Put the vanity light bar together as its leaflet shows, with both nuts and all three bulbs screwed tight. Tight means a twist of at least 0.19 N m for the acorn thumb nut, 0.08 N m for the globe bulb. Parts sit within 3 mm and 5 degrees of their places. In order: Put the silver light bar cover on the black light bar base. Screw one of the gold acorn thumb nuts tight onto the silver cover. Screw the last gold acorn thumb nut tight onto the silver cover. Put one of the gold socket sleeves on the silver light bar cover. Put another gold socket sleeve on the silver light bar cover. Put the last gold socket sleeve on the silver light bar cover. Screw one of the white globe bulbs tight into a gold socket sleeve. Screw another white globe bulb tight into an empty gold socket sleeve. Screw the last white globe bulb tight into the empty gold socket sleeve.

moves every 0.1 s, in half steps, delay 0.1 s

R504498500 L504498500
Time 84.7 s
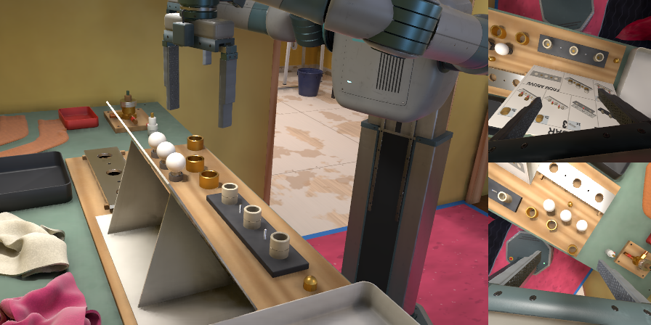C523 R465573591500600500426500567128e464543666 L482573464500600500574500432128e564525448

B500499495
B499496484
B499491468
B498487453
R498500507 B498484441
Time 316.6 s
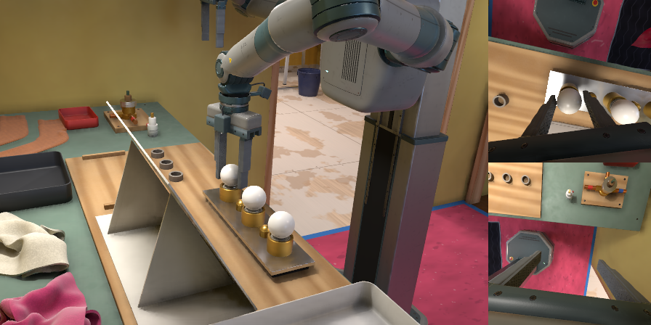C523 R477573662500600500461500592128e507543731 L498626509500600500571500430061e540519446

hold
hold
L504500499500508500500
L502502499500524500497e495500504
L502504499500554500500
L502504499500590500500
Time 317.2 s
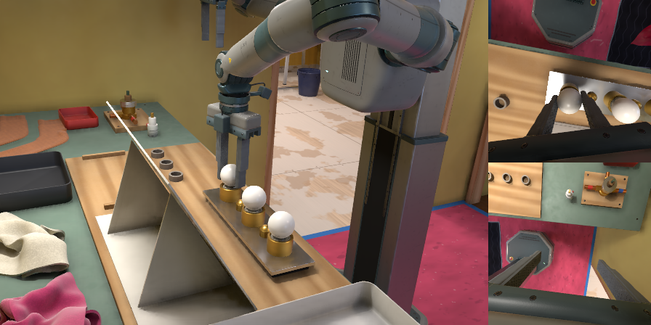C523 R477573662500600500461500592128e507543731 L498626509500600500568500426050e540519446

L502504499500616500500e496506501
L502504499500630500500
L502504499500634500500
L502504499500636500500e496508501
L503504497500636500500
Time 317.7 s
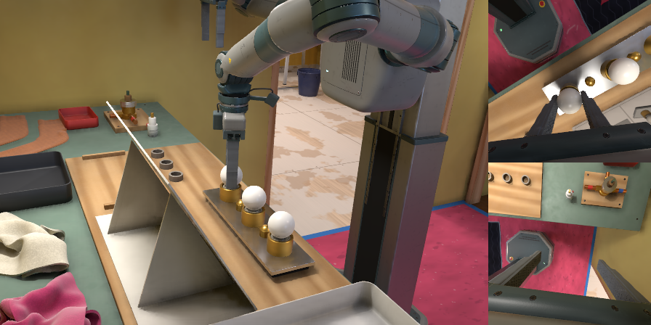C523 R477573662500600500461500592128e507543731 L498627509500600500495500400050e540520446

L503504497500636500500e498502501
L503502497500636500500
L503502497500636500500
L503502497500636500500e498506501
L503502497500636500500
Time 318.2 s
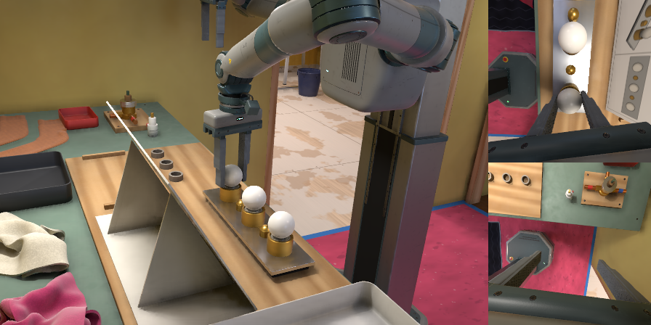C523 R477573662500600500461500592128e507543731 L498627509500600500413500450050e540520446

L501502497500638500500
L501500497500638500500e498504501
L501500497500636500500
L501500497500636500500e497500503
L501500497500636500500
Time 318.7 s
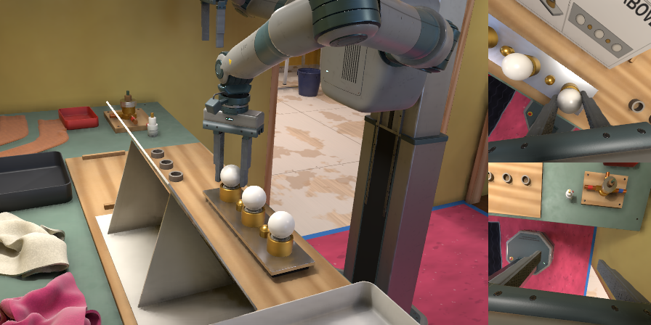C523 R477573662500600500461500592128e507543731 L498627509500600500411500546050e540521446

L501500497500636500500
L503500497500630500500e498502501
L501500497500618500497
L503500497500600500496
L504498499500582500500
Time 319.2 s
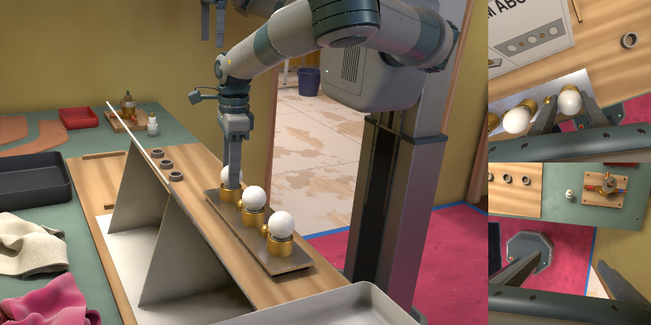C523 R477573662500600500461500592128e507543731 L497627509500600500486500599052e540521446

L505498496500560500500
hold
hold
hold
hold
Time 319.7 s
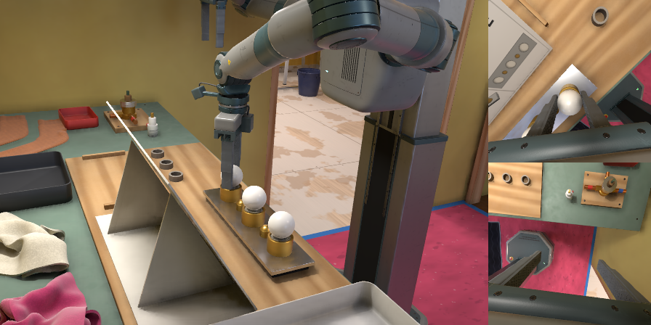C523 R477573662500600500461500592128e507543731 L497627509500600500525500597051e540522445

L505500496498502501500
hold
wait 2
L505500496500502500515
L505500496500502500511
hold
